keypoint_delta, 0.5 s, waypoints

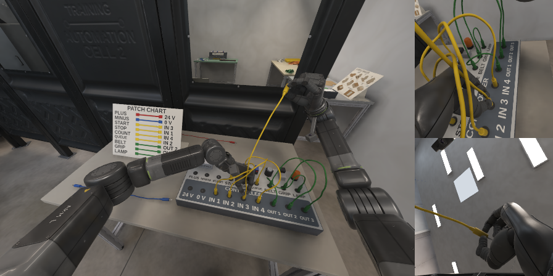R 235 124 428, -92 -27 29, 2 -75 -66, 0, tips 17 35 106, 19 55 108, 6 45 62, -10 43 56, -22 42 51. L 146 487 299, 14 94 -32, -93 1 -37, 0, tips 15 -37 124, 17 -53 126, 6 -45 63, -10 -43 56, -22 -41 51. Base. Head 0 34. Camera 1387, 0 61 80, 100 0 0

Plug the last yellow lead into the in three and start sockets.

R500500500500496497499503503t501514493i504484488m500500500r500500500l501500501 L497519499496501498504501502t502485495i502514494m500500500r500500500l500500500 B500500500 E500500
